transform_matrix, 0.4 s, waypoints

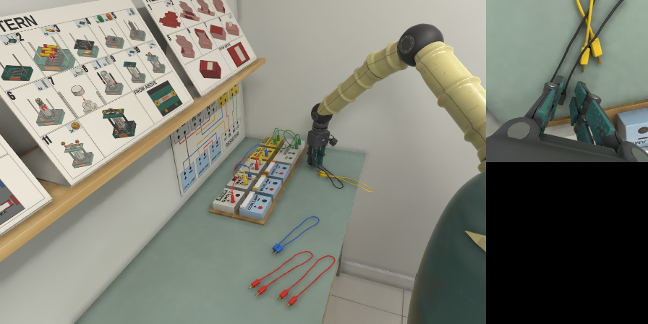R 871 -436 859, 10 -1 -99, 12 99 0, 22. Base. Camera 14 616 1647, 69 -52 -51, -63 -77 -6
matrix: -0.987 0.124 0.104 0.871 0.123 0.992 -0.012 -0.436 -0.105 0.001 -0.994 0.859; gripper: 0.022
base: 0.000 0.000 0.000

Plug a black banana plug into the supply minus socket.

matrix: -0.988 0.128 0.086 0.871 0.128 0.992 -0.010 -0.436 -0.086 0.002 -0.996 0.836
